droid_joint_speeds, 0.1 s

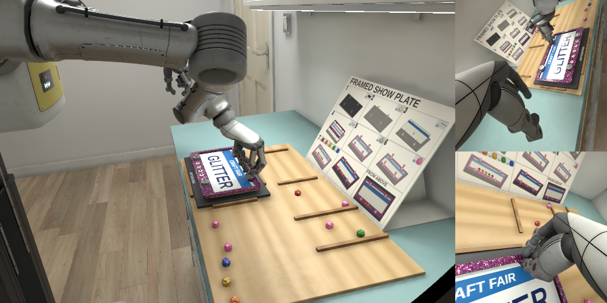R joints 81 20 -105 102 53 -89 149, 582 13 60, -3 3 -100, 77 -63 -4, 4, tips 17 41 132, 26 58 132, 6 63 131, -11 44 66. L joints -19 96 2 138 83 -37 -1, 432 388 211, 0 0 -100, -71 71 0, 18, tips 16 -27 122, 17 -75 124, 7 -47 80, -11 -43 72. Torso joints 788. Base. Camera 364 -862 500, 17 91 -39, 98 -21 -7

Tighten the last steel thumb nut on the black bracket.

[0.08, 0.06, 0.10, 0.11, 0.09, -0.10, -0.02, 0.71, 0.005, 0.010, -0.006, 0.004, 0.031, -0.006, 0.001, 0.024, 0.008, 0.000, -0.008, 0.021, -0.03, -0.01, 0.01, -0.03, 0.04, 0.02, -0.06, 0.83, 0.000, 0.000, 0.000, 0.000, 0.000, 0.000, 0.000, 0.000, 0.000, 0.000, 0.000, 0.000, 0.002, 0.000, 0.000, 0.00]
